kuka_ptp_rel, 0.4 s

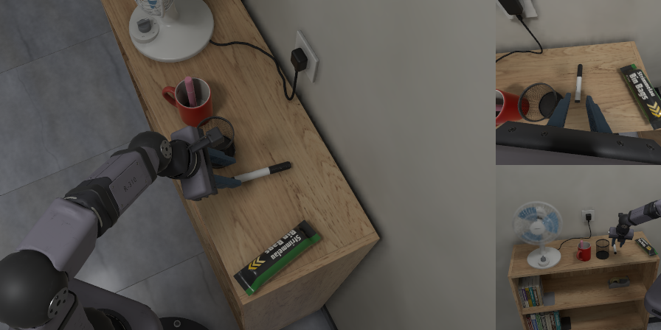R joints 4 0 126 -35 36 -100, 460 -116 1156, 36 -35 -86, -83 -55 -12, 38. Torso joints 930. Camera 80 -293 2202, 36 13 -92, 33 -94 0

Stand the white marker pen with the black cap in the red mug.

PTP_REL {A1 0.00, A2 0.98, A3 0.20, A4 -1.32, A5 -0.78, A6 -1.12}
